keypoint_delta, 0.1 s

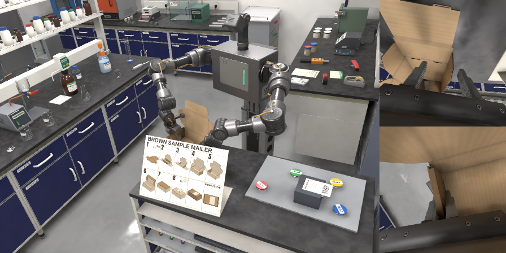R -169 1079 1576, 21 94 28, 67 6 -74, 12. L -34 1045 1331, -36 81 46, -79 0 -61, 66. Base. Camera 1995, -5 54 84, 100 9 0

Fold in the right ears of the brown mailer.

R501507499498500501492501508 L509521496482488499482487514 B500500500
